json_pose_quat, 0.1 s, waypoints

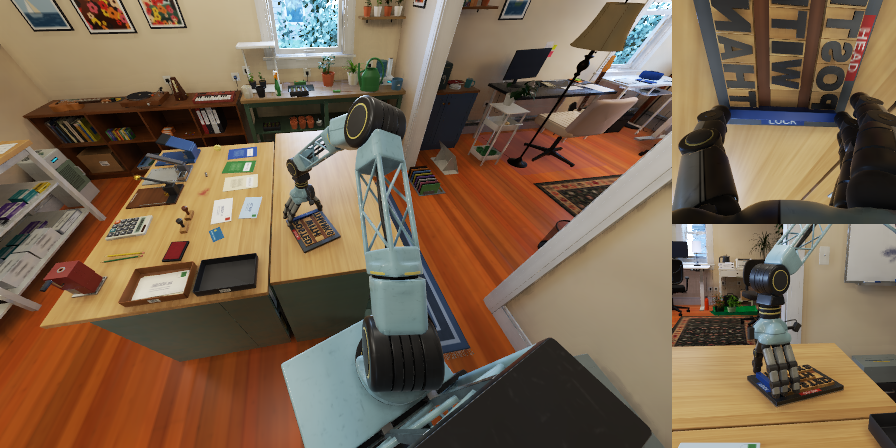R 806 -59 47, 0 3 -100, -5 100 3, 146, tips 0 -87 177, 30 95 176, 0 83 180, -30 94 176. Camera 11 167 846, 60 -31 -74, -45 -89 0
{"arm": {"position": [0.806, -0.059, 0.047], "rotation": [0.001, 0.025, -1.000, -0.013], "gripper": 0.146, "thumb": [0.000, -0.087, 0.177], "index": [0.030, 0.095, 0.176], "middle": [0.000, 0.083, 0.180], "ring": [-0.030, 0.094, 0.176]}}

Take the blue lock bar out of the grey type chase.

{"arm": {"position": [0.806, -0.059, 0.051], "rotation": [-0.001, 0.025, -1.000, -0.009], "gripper": 0.131, "thumb": [0.000, -0.072, 0.181], "index": [0.030, 0.095, 0.177], "middle": [0.000, 0.058, 0.185]}}
